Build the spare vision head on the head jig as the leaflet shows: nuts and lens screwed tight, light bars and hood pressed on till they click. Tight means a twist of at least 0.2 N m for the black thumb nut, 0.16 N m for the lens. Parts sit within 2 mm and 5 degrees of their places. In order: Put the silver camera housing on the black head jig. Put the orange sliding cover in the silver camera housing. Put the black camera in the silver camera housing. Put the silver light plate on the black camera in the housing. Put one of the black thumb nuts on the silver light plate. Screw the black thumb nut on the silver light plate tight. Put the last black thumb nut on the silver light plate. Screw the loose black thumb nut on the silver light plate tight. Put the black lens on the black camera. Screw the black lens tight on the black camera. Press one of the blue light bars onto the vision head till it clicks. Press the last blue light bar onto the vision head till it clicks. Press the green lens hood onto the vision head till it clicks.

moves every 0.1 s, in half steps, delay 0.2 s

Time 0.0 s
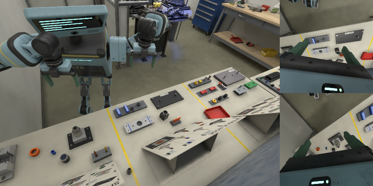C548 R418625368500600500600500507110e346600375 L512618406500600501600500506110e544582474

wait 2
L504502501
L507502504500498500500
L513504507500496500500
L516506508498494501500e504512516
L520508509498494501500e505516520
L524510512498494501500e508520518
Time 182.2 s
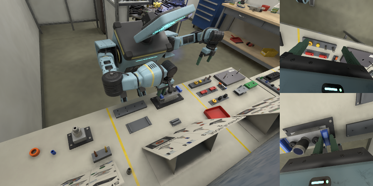C548 R548663396500600501411500454022e477613363 L638649472500600500589500546110e640627542

R500472500498484500500
R500480500500488500500
hold
hold
hold
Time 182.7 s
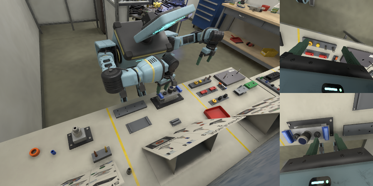C548 R548655396500600500418500443058e477609364 L638649472500600500589500546110e640627542

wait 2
B500499500
B502496500
B504492500
B507488500
R499500498 B509484499
B511480499
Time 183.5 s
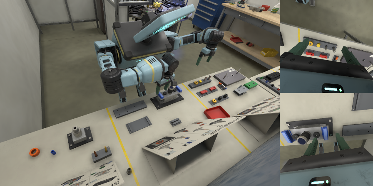C548 R547655395500600500418500443060e476609362 L637649471500600500589500546110e639627540

B513476499
B514473500
B515471499
B517468499
B519466499
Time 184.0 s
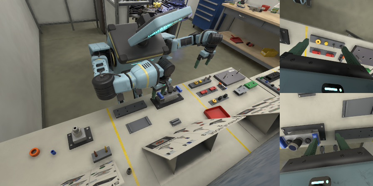C548 R539655384500600500417500444060e469609352 L630649459500600500589500546110e631627529

B519464499
B520463499
B520462499
B521462499
B521462499
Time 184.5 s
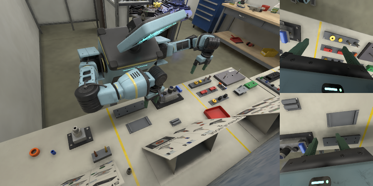C548 R527655366500600500417500444060e456609334 L617649441500600500589500546110e619627511

B520462499
B519463499
B519465499
B518467499
B516469499
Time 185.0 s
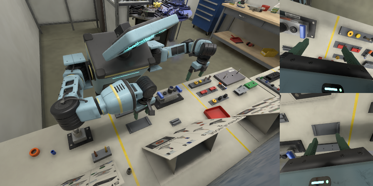C548 R513655347500600500417500444060e442609315 L604649422500600500589500545110e606627492

B515472499
B513476499
B511479500
B510482500
B508486500
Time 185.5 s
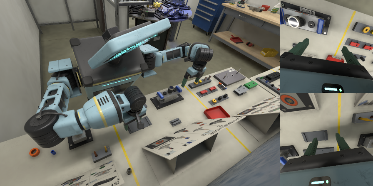C548 R502655332500600500417500445060e431609301 L593648406500600500589500545110e596627476

B505490499
B503494500
hold
hold
R466504496
